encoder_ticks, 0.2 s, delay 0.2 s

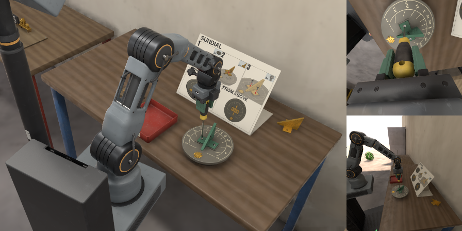R joints 13 22 107 0 51 -84, 482 -99 1063, 0 0 -100, 95 -33 0, 31. Torso joints 595. Base. Camera -531 -476 1982, 66 33 -67, 47 -88 3
2199,2296,3271,2047,2624,1091,31,595,0,0,2048

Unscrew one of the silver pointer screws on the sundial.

2200,2301,3264,2049,2626,1722,1,595,0,0,2048
